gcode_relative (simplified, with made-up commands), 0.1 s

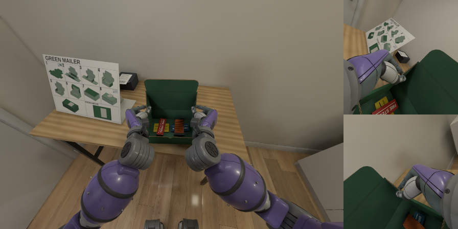R 490 -101 964, 87 37 -33, 39 -92 0, 0, tips 15 37 124, 17 54 126, 6 45 63, -10 43 56. L 495 105 957, 85 -40 -33, -43 -90 0, 0, tips 17 -39 124, 17 -55 126, 6 -45 63, -10 -43 55. Base. Head 0 50. Camera 163 0 1308, 64 0 -76, 0 -100 0

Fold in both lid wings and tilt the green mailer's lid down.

T1 G91 G1 X-1.0 Y0.0 Z-0.5
